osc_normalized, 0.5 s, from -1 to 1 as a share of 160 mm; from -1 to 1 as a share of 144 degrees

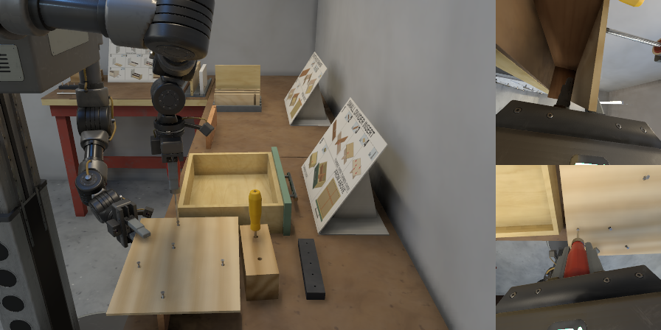R 368 -115 1015, -2 -1 -100, 24 -97 1, 27. L 302 -172 888, 68 -73 0, 0 0 100, 22. Base. Camera 560 -995 1469, -1 91 -42, 100 2 0

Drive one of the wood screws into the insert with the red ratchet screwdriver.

[0.001, 0.011, 0.001, 0.000, 0.002, -0.445, 1.00, 0.000, 0.000, 0.000, 0.000, 0.000, 0.000, 0.60, 0.000, 0.000, 0.000]
